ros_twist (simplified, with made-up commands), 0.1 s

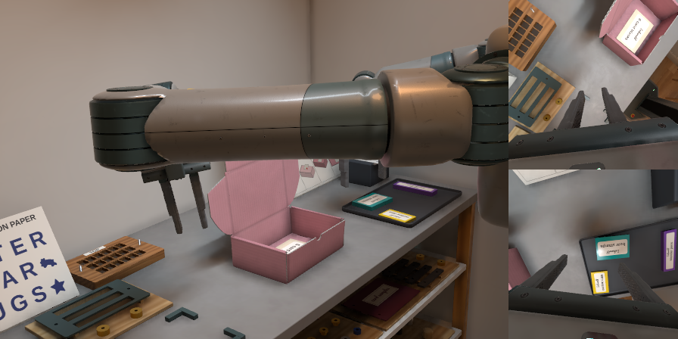R 672 -412 101, 0 0 -100, -32 -95 0, 118. L 648 234 182, 1 -21 -98, -66 -74 15, 40. Base. Camera -241 964 646, 66 -69 -30, -73 -69 -4

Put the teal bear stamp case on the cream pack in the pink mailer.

right_twist: {linear: {x: 0.028, y: -0.166, z: -0.093}, angular: {x: 0.02, y: 0.00, z: 0.65}}
right_gripper: {position: 0.118}
left_twist: {linear: {x: 0.000, y: 0.000, z: 0.000}, angular: {x: 0.00, y: 0.00, z: 0.00}}
left_gripper: {position: 0.040}
cmd_vel: {linear: {x: 0.000, y: 0.000}, angular: {z: 0.00}}
